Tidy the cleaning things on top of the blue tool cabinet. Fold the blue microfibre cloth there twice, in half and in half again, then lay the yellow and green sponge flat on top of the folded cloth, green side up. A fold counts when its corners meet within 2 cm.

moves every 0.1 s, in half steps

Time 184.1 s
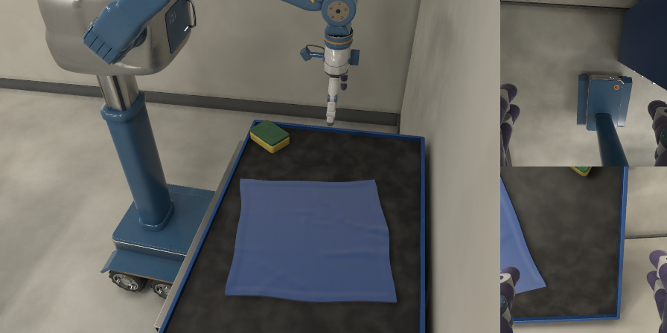C542 R537653471500600500527500596126t500425646i512574647m488574647e457571493 L540630587500600500474500404126t500575645i512426647m488426647e459548609

R493498503 L494500501
hold
hold
hold
hold
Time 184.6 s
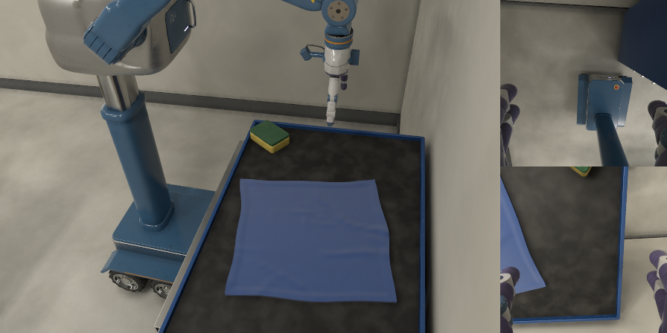C542 R537653471500600500527500596126t500425646i512574647m488574647e457571493 L540630587500600500474500404126t500575645i512426647m488426647e459548609

hold
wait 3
R491498496t500501500i500499500m500499500
R477500474t500512500i500488500m500488500
R461504445500498500500
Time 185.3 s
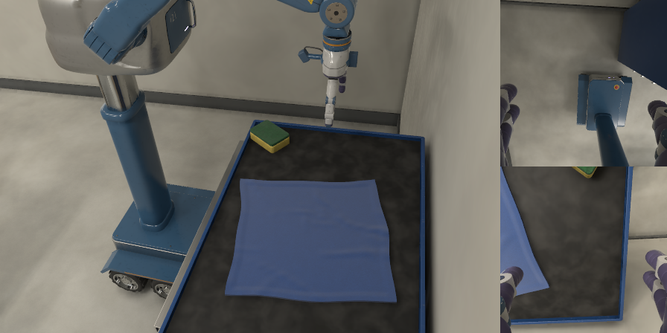C542 R535653468500600500526500596117t500432646i512566647m488566647e456571492 L540630587500600500474500404126t500575645i512426647m488426647e459548609

R447506423498496499500t500510499i500490499m500490499
R443506415498496499500t500507499i500490499m500490499
R441508411500496500500t500506500i500489500m500489500
R441508411500496500500t500506500i500488500m500488500
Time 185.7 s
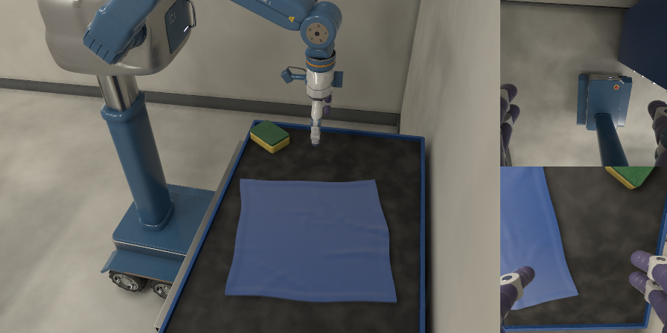C542 R525655451500600501523499597094t500442646i512553647m488553647e449568480 L540630587500600500474500404126t500575645i512426647m488426647e459548609

R439510410t500506500i500488498m500488498
R439510410497496500500t500507500i500488494m500488494
R438510408t500508500i500487488m500487488
R438512411499496502500t500509499i500487486m500487486
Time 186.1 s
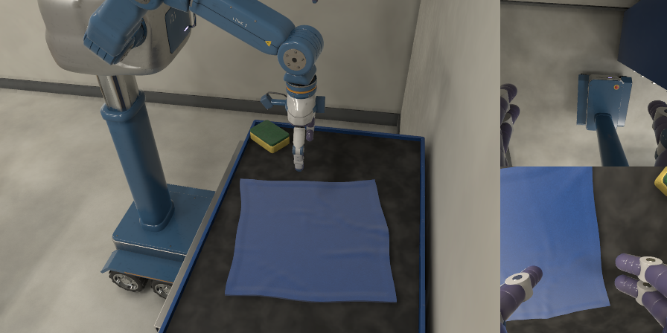C542 R514658433501600501520499598068t500450646i512536638m488536638e440569467 L540630587500600500474500404126t500575645i512426647m488426647e459548609

R438512411t500509495i500496493m500496493
R438512411497496500500t500509491i500497495m500497495
R438512411t500510488i500498498m500498498
R437512413497498500500t500511491i500500499m500500499
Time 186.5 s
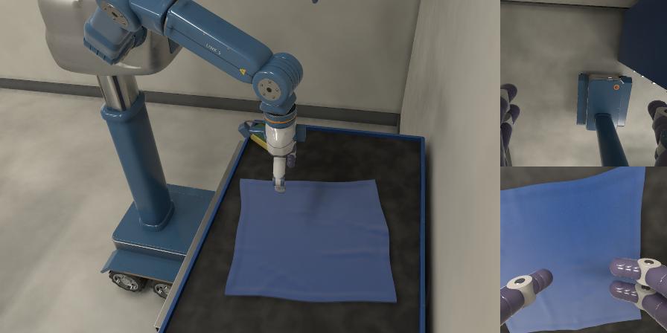C542 R503661415501600501517499599050t500464635i512531631m488531631e431574455 L540630587500600500474500404126t500575645i512426647m488426647e459548609

R437512413498498499500t500509499i500495498m500495498
R437514413498496499500t500499500i500499500m500499500
R434516413498496499500t500500496
R434516413498496499500t500500495
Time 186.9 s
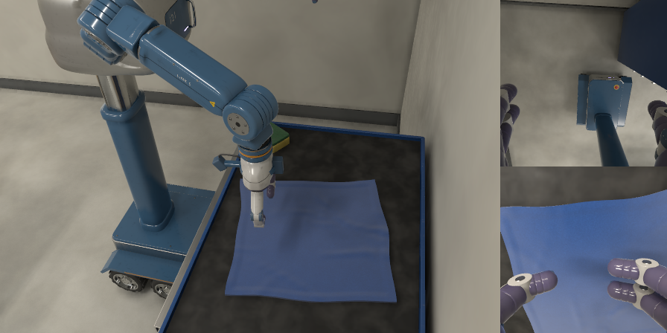C542 R492665397503600501514498599044t500468631i512529631m488529631e424581446 L540630587500600500474500404126t500575645i512426647m488426647e459548609

R436516417500498497500t500504499i500496499m500496499
R435518419500498497500t500500499i500501500m500501500
R439516427498498496500t500500499i500501500m500501500
R443514432498498496500
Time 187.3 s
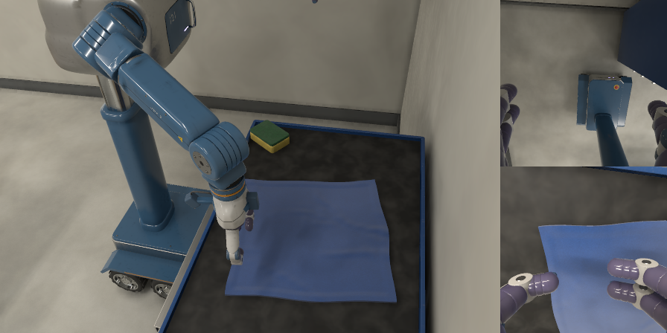C542 R481669380506600502511497599043t500469630i512529631m488529631e420590440 L540630587500600500474500404126t500575645i512426647m488426647e459548609

R450512447
R458510462498498499500
R471504482
hold
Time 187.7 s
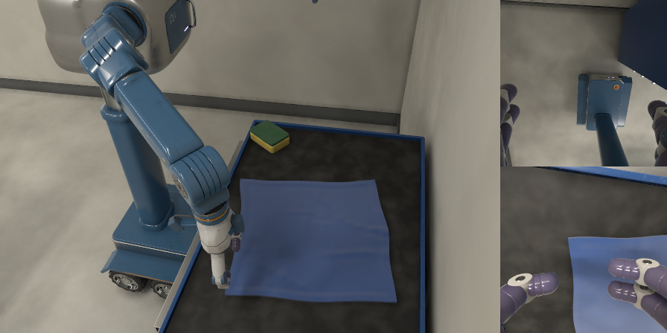C542 R476672372507600502509497600043t500469629i512530631m488530631e422598437 L540630587500600500474500404126t500575645i512426647m488426647e459548609

hold
hold
hold
hold
R483496513
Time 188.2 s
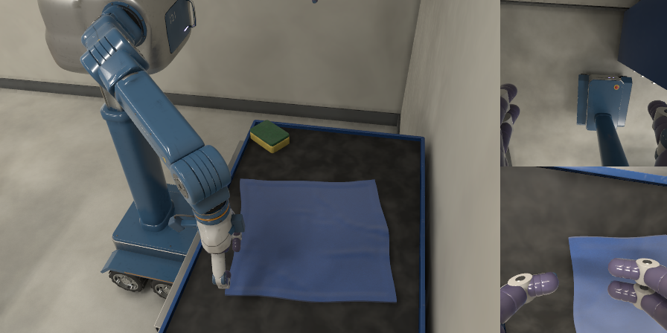C542 R476672372507600502509498600044t500469629i512530631m488530631e422598438 L540630587500600500474500404126t500575645i512426647m488426647e459548609

R482494512
R482494512
hold
hold
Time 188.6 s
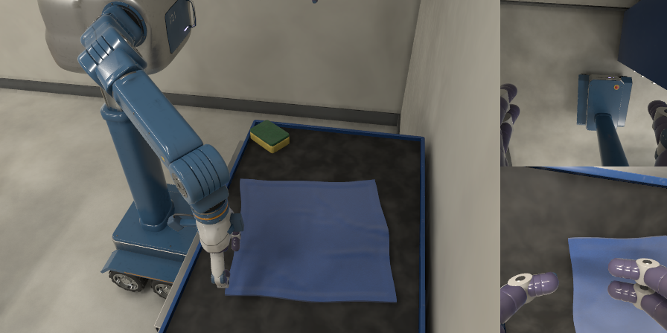C542 R476671372507600502509498600044t500469629i512530631m488530631e421597437 L540630587500600500474500404126t500575645i512426647m488426647e459548609

hold
R492520504500500490500
R497542500501500481500
R496556499501500481500
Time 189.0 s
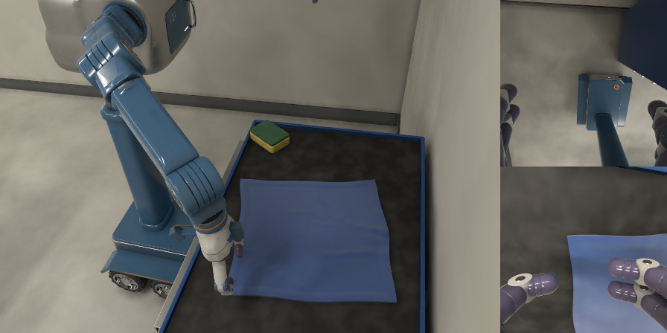C542 R478677371515599503508496600044t500469629i512530631m488530631e421599436 L540630587500600500474500404126t500575645i512426647m488426647e459548609

R494550501501500486500
R491544506
R490534507
R489526509
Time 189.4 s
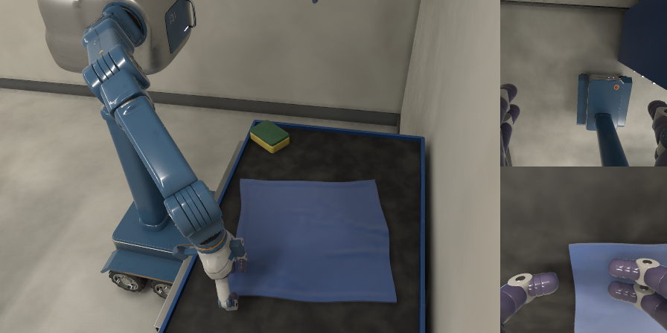C542 R478687370519598503508495600044t500469629i512530631m488530631e422605435 L540630587500600500474500404126t500575645i512426647m488426647e459548609

R489518512500500500500
R486510512502500501500
hold
hold
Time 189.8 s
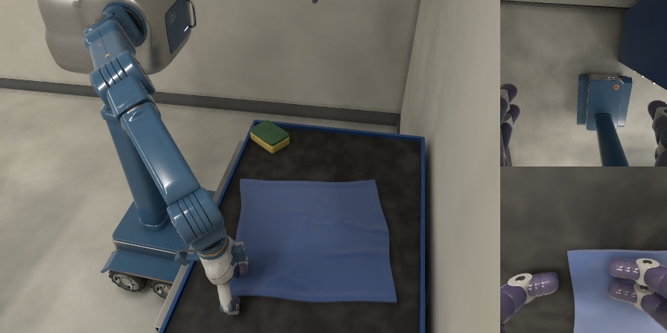C542 R479690370519598504507494600044t500469629i512530631m488530631e424608436 L540630587500600500474500404126t500575645i512426647m488426647e459548609

hold
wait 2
R486496509
R487498511
R486498512
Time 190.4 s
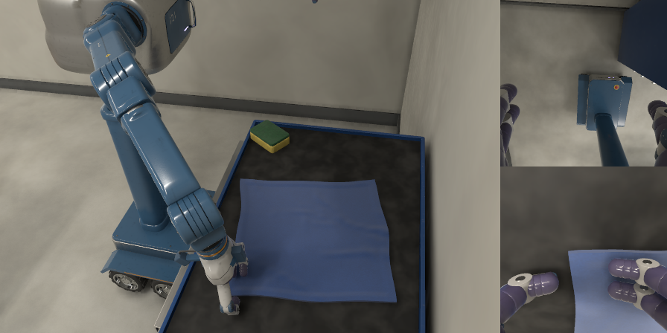C542 R479690370519598504507494600044t500469629i512530631m488530631e424608436 L540630587500600500474500404126t500575645i512426647m488426647e459548609

hold
hold
hold
R486496512
R487498511
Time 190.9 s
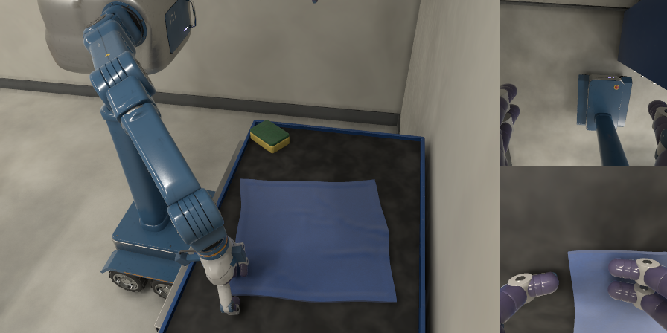C542 R479690370519598504507494600044t500469629i512530631m488530631e424608436 L540630587500600500474500404126t500575645i512426647m488426647e459548609

R486498509
hold
hold
Rt500506500i500495500m500495500
hold
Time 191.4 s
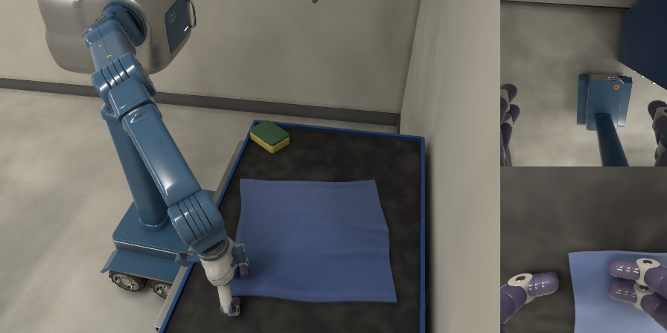C542 R479691370519598504507494600042t500470629i512529630m488529631e424609436 L540630587500600500474500404126t500575645i512426647m488426647e459548609

Ri500495500m500495500
Rt500503500i500495500m500495500
Ri500495500m500495500
Rt500502500i500495500m500495500
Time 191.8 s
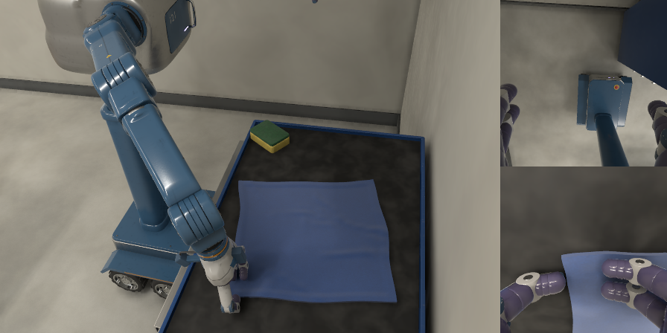C542 R479691370519598504507494600030t500475629i512523630m488522630e424609436 L540630587500600500474500404126t500575645i512426647m488426647e459548609

Rt500503500i500496500m500495500
R486494512t500503500i500496500m500495500
Rt500504500i500496501m500495500
Rt500504500i500496501m500495500
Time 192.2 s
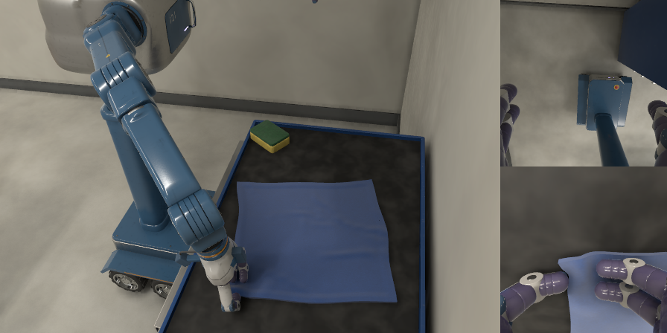C542 R479691370519598504507494600022t500479630i512519630m488516630e424609436 L540630587500600500474500404126t500575645i512426647m488426647e459548609

Rt500504500i500496500m500495500
Rt500504500i500495500m500495500
Rt500504500i500495500m500495500
Rt500504500i500495500m500495500
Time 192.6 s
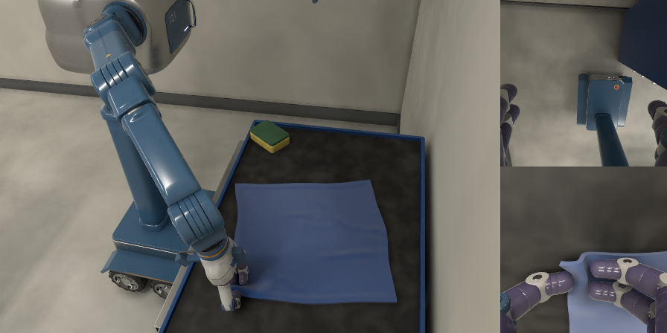C542 R479691370519598504507494600013t500483630i512514630m488511631e424609436 L540630587500600500474500404126t500575645i512426647m488426647e459548609

Rt500504500i500495501m500495500
Rt500505500i500496501m500495500
Rt500505499i500495500m500495499
Rt500506499i500495500m500494500
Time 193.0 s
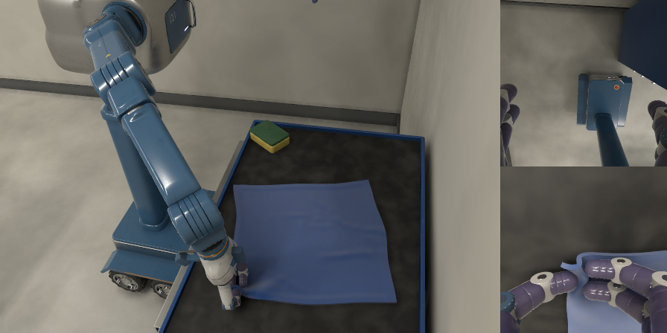C542 R479690370519598504507494600004t500487631i512509631m488507631e424609436 L540630587500600500474500404126t500575645i512426647m488426647e459548609

Rt500501499i500495500
Ri500495500m500495500
Ri500495500m500498499
Ri500495500
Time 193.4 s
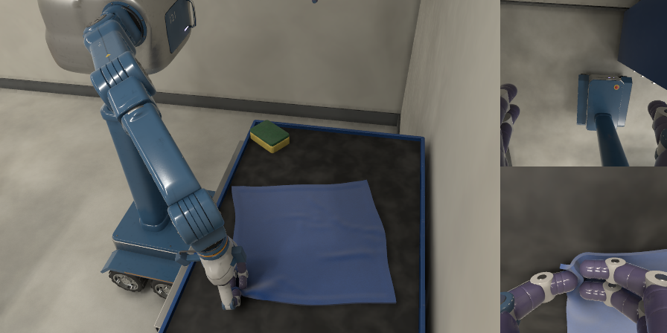C542 R479690370519598504507494600001t500486631i512504631m488503632e424609436 L540630587500600500474500404126t500575645i512426647m488426647e459548609

Rt500506497i500498499m500496498
Rt500511494i500495497m500492496
Rt500515491i500492494m500489493
Rt500515490i500491494m500489493
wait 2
R486478519
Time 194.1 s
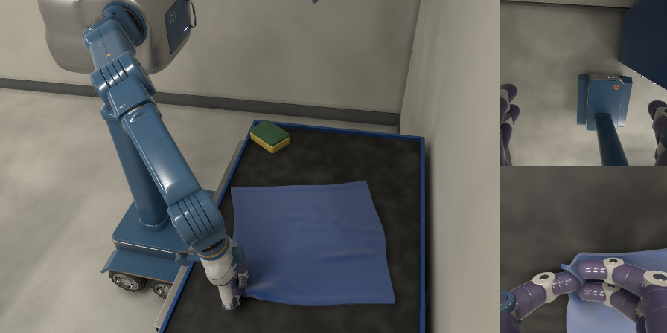C542 R479691370519598504507494600000t500488630i512503630m488502631e424609436 L540630587500600500474500404126t500575645i512426647m488426647e459548609

R487458528
R488434541
R488422548
R489418553499502504500
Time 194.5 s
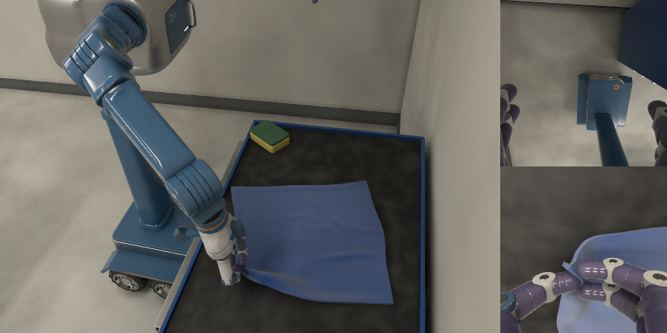C542 R479678377520598503507495600000t500488630i512503630m488502631e415597435 L540630587500600500474500404126t500575645i512426647m488426647e459548609

R492420556499500509500
R496422561499496512500
R498426565498496513500
R497432569495496511500
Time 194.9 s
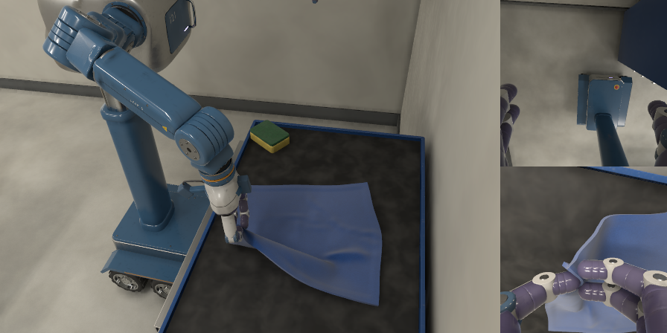C542 R482663389512599501505498600000t500488630i512503630m488502631e408586438 L540630587500600500474500404126t500575645i512426647m488426647e459548609

R493440569490496510500
R491450567488496506500
R491460557488496506500
R488478533
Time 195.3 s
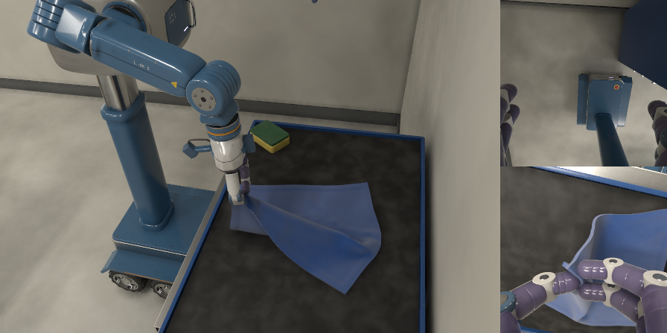C542 R483654401508599492501508600000t500488630i512503630m488502631e402578442 L540630587500600500474500404126t500575645i512426647m488426647e459548609

R488492513
hold
hold
hold
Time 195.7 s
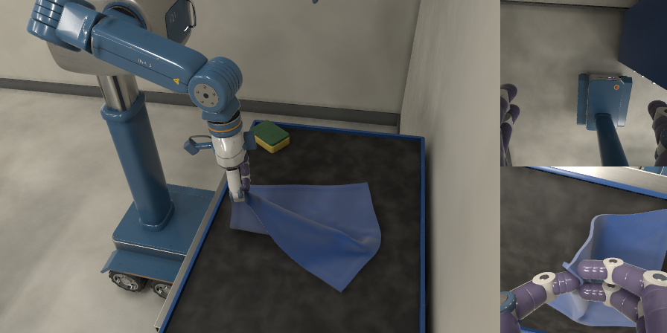C542 R483654401508599493501507600000t500488630i512503630m488502631e402577442 L540630587500600500474500404126t500575645i512426647m488426647e459548609

hold
hold
L496498502
hold
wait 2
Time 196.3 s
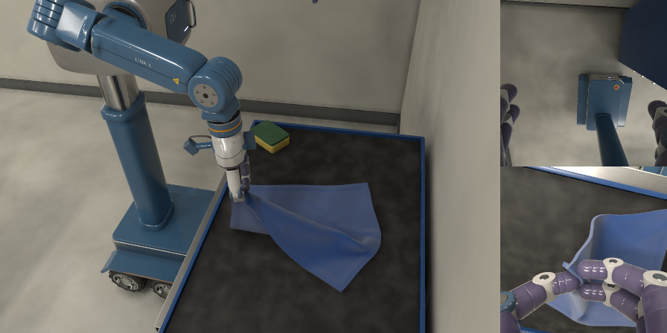C542 R483654401508599493501507600000t500488630i512503630m488502631e402577442 L540630587500600500474500404126t500575645i512426647m488426647e459548609

R485508524493506503500
R483520544486508505500
R481530560481510506500
R480536562479510505500
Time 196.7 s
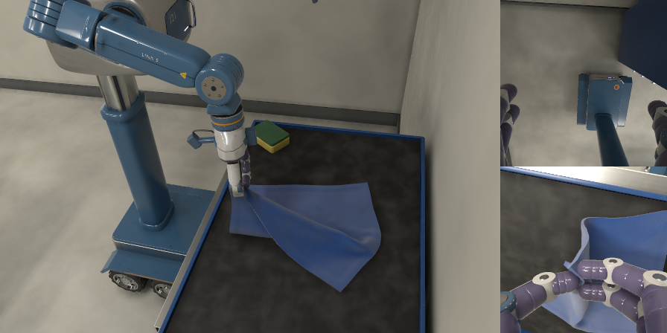C542 R482658408505599484505515599000t500488630i512503630m488502631e400576443 L540630587500600500474500404126t500575645i512426647m488426647e459548609

R482542563478506504500
R482546559479504505500t500514490m500489493
R480548555479502502500
R481548550478502499500
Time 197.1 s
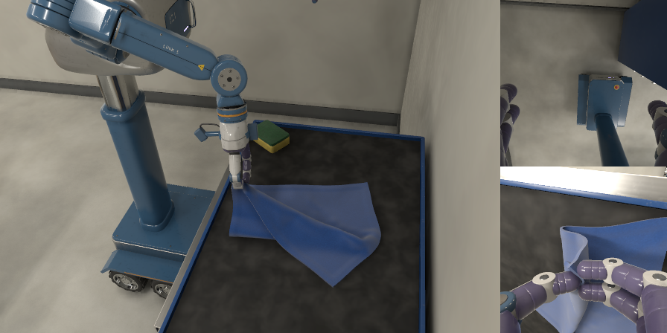C542 R481667420502595468507532595000t500488630i512503629m488502630e404572446 L540630587500600500474500404126t500575645i512426647m488426647e459548609

R482542542482500497500
R484534533485500497500
R486520519
hold
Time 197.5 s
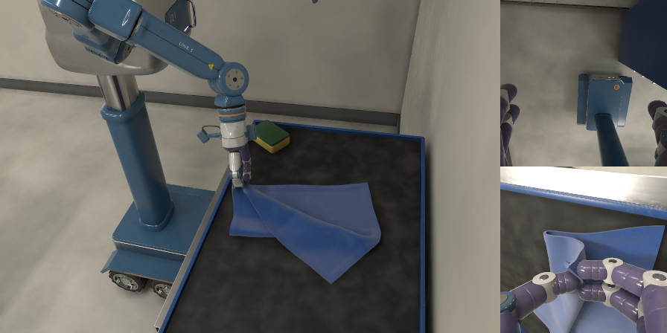C542 R480674427504591458508542590000t500488630i512503629m488502630e410570449 L540630587500600500474500404126t500575645i512426647m488426647e459548609

R488500499
hold
hold
hold
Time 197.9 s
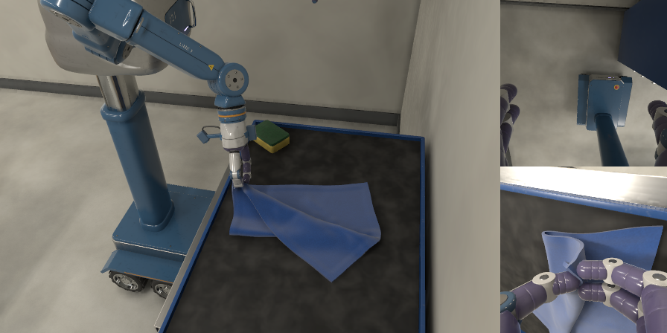C542 R480675427504591458508541591000t500488630i512503629m488502630e410570449 L540630587500600500474500404126t500575645i512426647m488426647e459548609

R488496496499500502500
R489496495
hold
hold
hold
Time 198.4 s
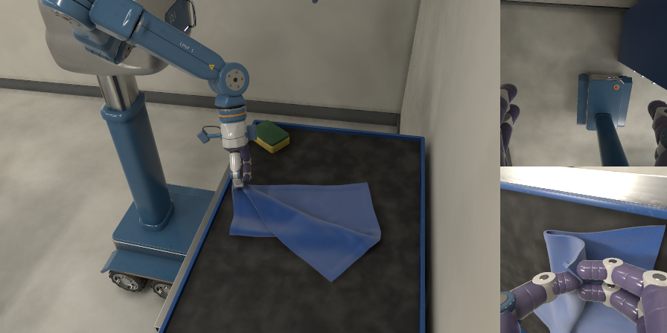C542 R481674426504590458507542590000t500488630i512503629m488502630e410570449 L540630587500600500474500404126t500575645i512426647m488426647e459548609

R488512513496502502500
R487524528491502506500
R489532536486502505500
R490530535488502503500
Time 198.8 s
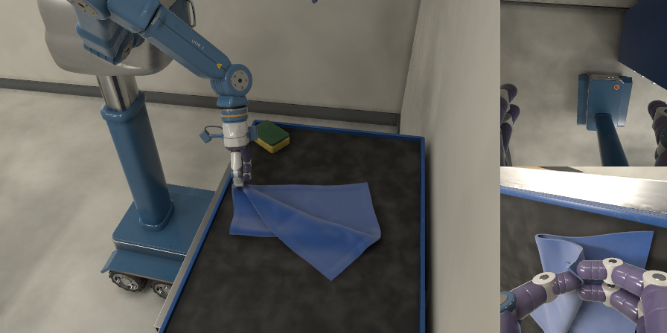C542 R480678431502588453507547588000t500488630i512503629m488502630e419567455 L540630587500600500474500404126t500575645i512426647m488426647e459548609

R488528531490500500500
R486522522491500499500
R487512511
hold
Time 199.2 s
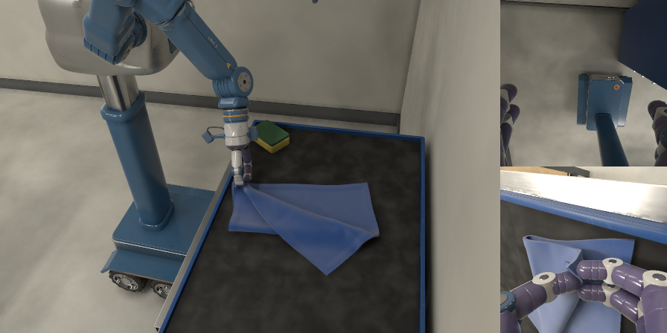C542 R480683436502585447507553585000t500488630i512502629m488502630e429565463 L540630587500600500474500404126t500575645i512426647m488426647e459548609

R493498500500500500500
hold
R492498497
hold
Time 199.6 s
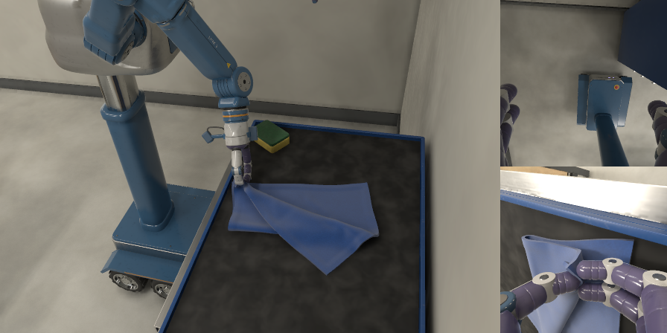C542 R480683436502585447507553585000t500488630i512502629m488502630e429565463 L540630587500600500474500404126t500575645i512426647m488426647e459548609

Rm500489494
Rt500508494i500499498m500497497
Rt500497498i500511501m500510500
Rt500489500i500515501m500518500
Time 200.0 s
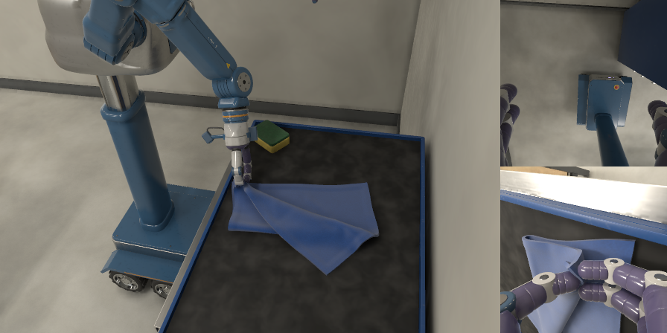C542 R480683436502585447507553585000t500488630i512503629m488503630e429565463 L540630587500600500474500404126t500575645i512426647m488426647e459548609

Rt500486501i500518501
Rt500490502i500513501m500514501
hold
Rt500499500
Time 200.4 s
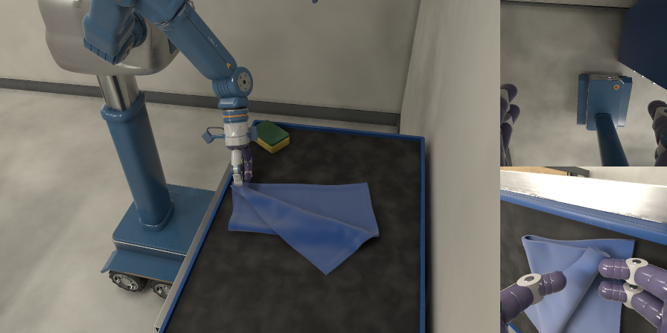C542 R480683436502585447507553585029t500475631i512522630m488522631e429565463 L540630587500600500474500404126t500575645i512426647m488426647e459548609

Rt500500499i500501500m500501500
Rt500501499
hold
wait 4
R490500497
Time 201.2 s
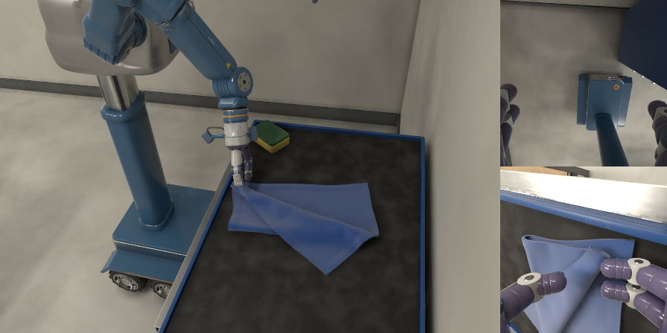C542 R480683436502585447507553585030t500476630i512523630m488523631e429565463 L540630587500600500474500404126t500575645i512426647m488426647e459548609

hold
hold
R491498499
hold
R492488504t500493500i500507500m500507500
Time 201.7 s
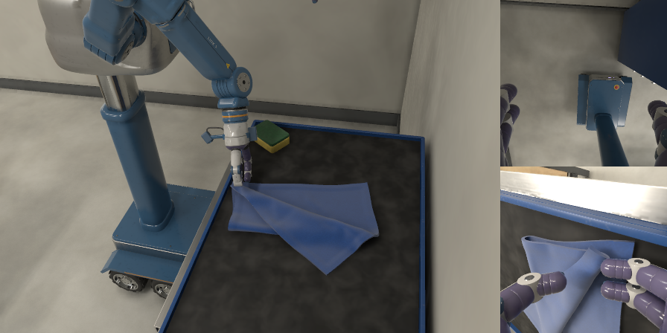C542 R479683436502585447507553585030t500476630i512523630m488523631e429565462 L540630587500600500474500404126t500575645i512426647m488426647e459548609

R492468514
R498448516506502502500
R505434506518502503500
R515438493532500501500
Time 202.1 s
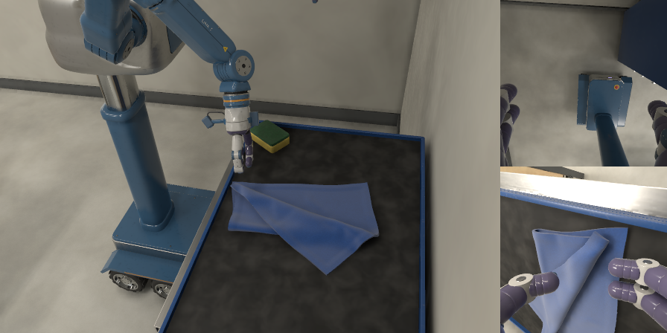C542 R481673439501589454507546588044t500469630i512530630m488530631e424560466 L540630588500600500474500404126t500575645i512426647m488426647e459548609

R521454478538500495500
R524472460539500491500
R524482443537502487500
R523486428533504482500
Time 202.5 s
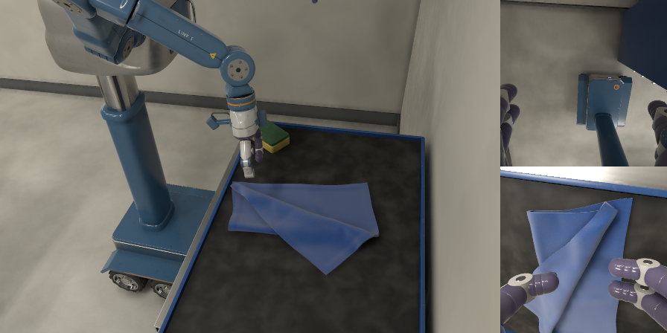C542 R488667431509597479510520597044t500469630i512530630m488530631e411566453 L540630587500600500474500404126t500575645i512426647m488426647e459548609

R523488413532504479500
R523490403529506477500
R525494400524506478500
R531496402516508477500
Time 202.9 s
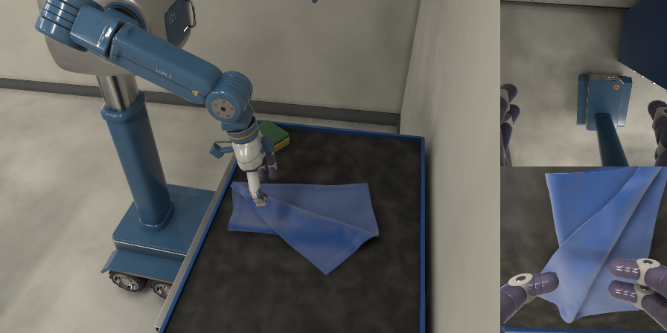C542 R496666411524597498515498599044t500469630i512530630m488530631e406578443 L539630587500600500474500404126t500575645i512426647m488426647e459548609

R540498403509508477500
R547502408505508476500
R549508412503508475500
R547514418500508476500
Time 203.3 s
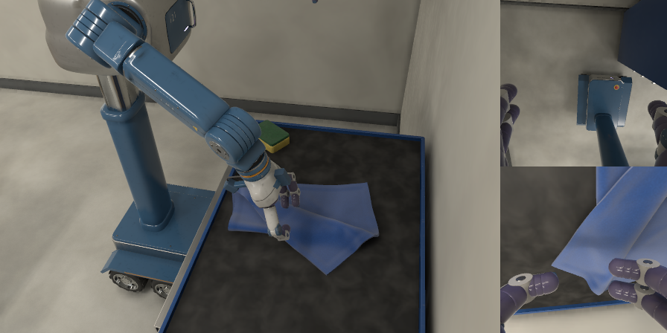C542 R507668391540592501520490598044t500469630i512530630m488530631e418585441 L540630587500600500474500404126t500575645i512426647m488426647e459548609

R545520424499510474500
R538520441498508476500
R530518455496506478500
R518512476496504485500
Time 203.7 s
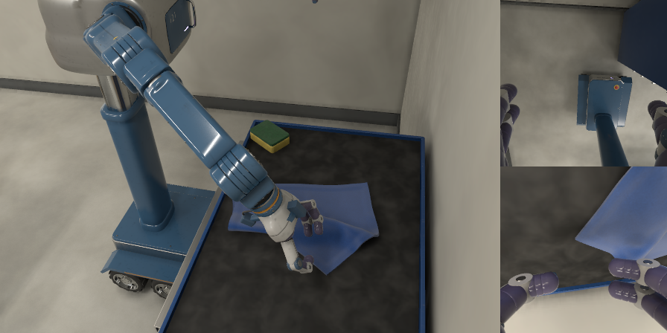C542 R517672377553585498522488597044t500469630i512530630m488530631e431599441 L540630587500600500474500404126t500575645i512426647m488426647e459548609

hold
hold
R486496512498502499500
hold
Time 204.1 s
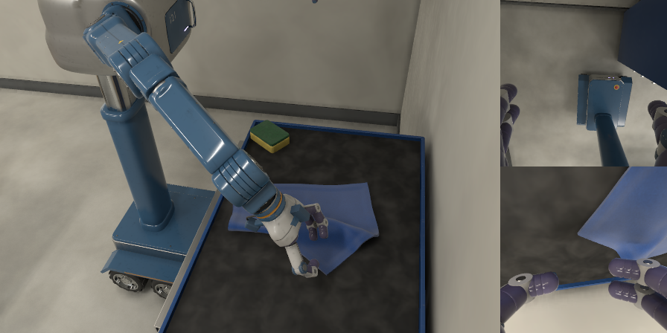C542 R518672377555583498522488597044t500469630i512530630m488530631e433602441 L540630587500600500474500404126t500575645i512426647m488426647e459548609

hold
R493514510500516503500
R501530513501528506500
R504542515501532506500
